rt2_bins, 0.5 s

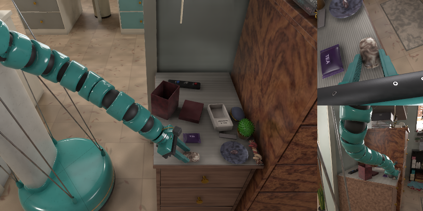R 663 -228 679, 71 -12 -70, -17 -99 0, 37. Camera 566 -733 1406, -1 73 -69, 100 0 -1

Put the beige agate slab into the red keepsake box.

0 126 137 161 130 143 128 176
